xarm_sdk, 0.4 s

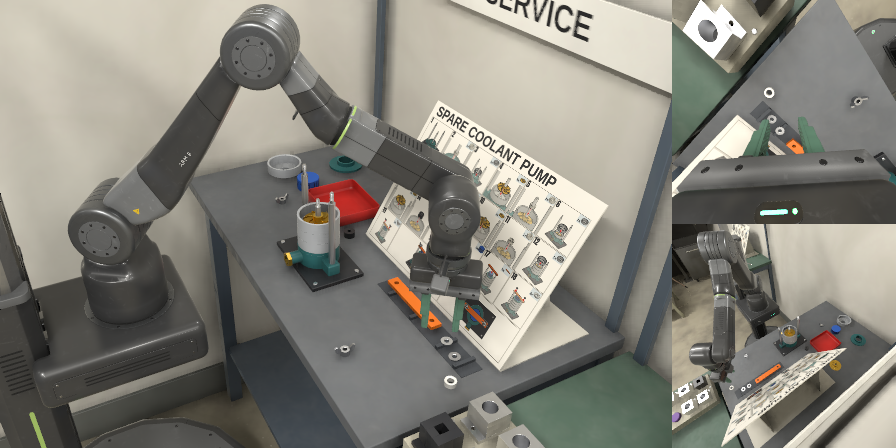R 503 -384 116, 0 0 -100, -78 63 0, 40. Base. Camera -43 -1059 873, 38 74 -55, 89 -46 0
arm.set_servo_cartesian([502.5, -383.9, 116.1, 179.8, 0.2, -128.9])
arm.set_gripper_position(309)
base.move(0.0, 0.0, 0.0)

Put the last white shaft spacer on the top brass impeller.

arm.set_servo_cartesian([507.8, -423.7, 61.5, 180.2, 0.0, -129.8])
